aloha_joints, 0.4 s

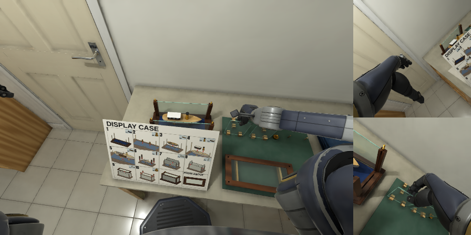R joints 77 87 -129 107 25 -41 89, 432 -362 929, 0 0 -100, 95 -30 0, 1, tips 15 38 125, 24 53 126, 7 53 126, -10 40 66, -21 39 60. L joints 93 68 -43 101 99 -95 -26, 381 406 1232, 18 -11 -98, -85 49 -21, 96, tips 15 12 123, 21 -106 124, 4 -106 125, -13 -107 122, -28 -104 102. Torso joints 690. Base. Head -9 56. Camera 102 -10 1539, 54 -8 -83, -15 -99 0
[1.614, 1.192, -0.758, 1.767, 1.729, -1.655, -0.450, 1.00, 0.015, 0.012, 0.123, 0.021, -0.106, 0.124, 0.004, -0.106, 0.125, -0.013, -0.107, 0.122, -0.028, -0.104, 0.102, 1.341, 1.525, -2.260, 1.876, 0.429, -0.714, 1.552, 0.01, 0.015, 0.038, 0.125, 0.024, 0.053, 0.126, 0.007, 0.053, 0.126, -0.010, 0.040, 0.066, -0.021, 0.039, 0.060, 0.690, 0.000, 0.000, 0.000, -0.149, 0.986]

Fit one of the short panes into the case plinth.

[1.619, 1.178, -0.765, 1.773, 1.721, -1.652, -0.458, 1.00, 0.015, 0.012, 0.123, 0.021, -0.106, 0.124, 0.004, -0.106, 0.125, -0.013, -0.107, 0.122, -0.028, -0.104, 0.102, 1.333, 1.550, -2.267, 1.884, 0.435, -0.707, 1.570, 0.00, 0.016, 0.046, 0.122, 0.023, 0.049, 0.124, 0.006, 0.052, 0.124, -0.010, 0.040, 0.063, -0.020, 0.039, 0.056, 0.695, 0.000, 0.000, 0.001, -0.148, 0.986]
